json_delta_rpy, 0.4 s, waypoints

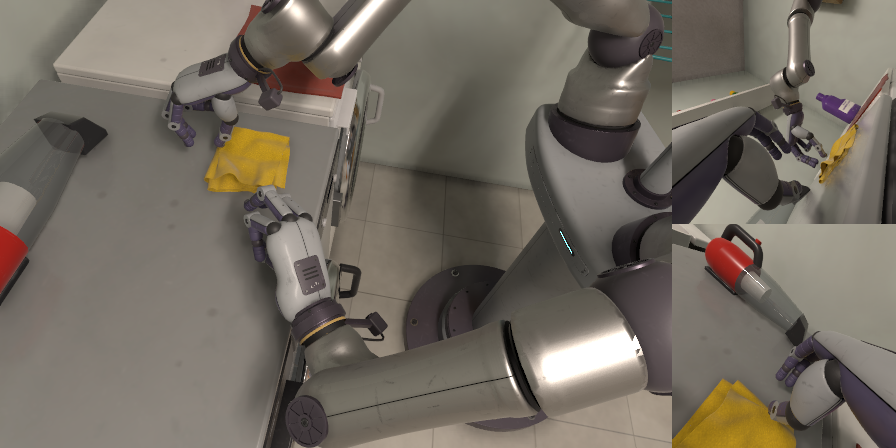R 747 -78 42, 15 -1 -99, 99 -9 15, 29, tips 16 29 137, 25 74 138, 5 75 138, -11 31 88. L 654 111 66, 57 -70 -44, 4 56 -83, 40, tips 17 -23 137, 25 -80 138, 6 -80 138, -11 -31 88. Camera 608 453 574, -9 -55 -83, -100 8 5

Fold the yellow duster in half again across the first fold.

{"right": {"position": {"x": -43.1, "y": 14.8, "z": 32.0}, "rotation": {"roll": 0.4, "pitch": 4.9, "yaw": -1.9}, "thumb": {"thumb_x": 0.1, "thumb_y": -0.6, "thumb_z": 0.0}, "index": {"index_x": -0.3, "index_y": -0.4, "index_z": -0.8}, "middle": {"middle_x": 0.0, "middle_y": -0.3, "middle_z": 0.4}, "ring": {"ring_x": 0.1, "ring_y": 0.1, "ring_z": 0.2}}, "left": {"position": {"x": 0.1, "y": -0.2, "z": 0.0}, "thumb": {"thumb_x": 0.0, "thumb_y": 0.7, "thumb_z": -0.6}, "index": {"index_x": -0.1, "index_y": 0.0, "index_z": 0.0}, "middle": {"middle_x": 0.0, "middle_y": 0.0, "middle_z": -0.2}, "ring": {"ring_x": 0.0, "ring_y": 0.0, "ring_z": 0.1}}}
